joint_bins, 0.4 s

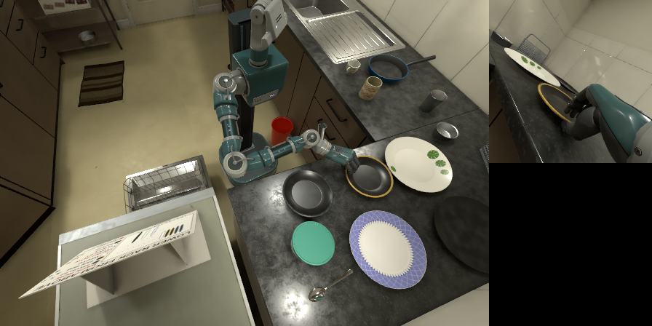R joints 71 20 -81 108 5 -54 70, 575 182 885, 53 37 -76, 62 44 65, 13, tips 15 29 124, 21 57 126, 4 56 125, -12 57 122, -28 57 110. Torso joints 532. Base. Camera 769 -432 1729, -43 22 -88, 45 89 1

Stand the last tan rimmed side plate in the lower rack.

133 129 126 129 131 127 130 0 129 144 123 128 121 125 128 125 126 128 124 128 128 126 128 127 128 128 128
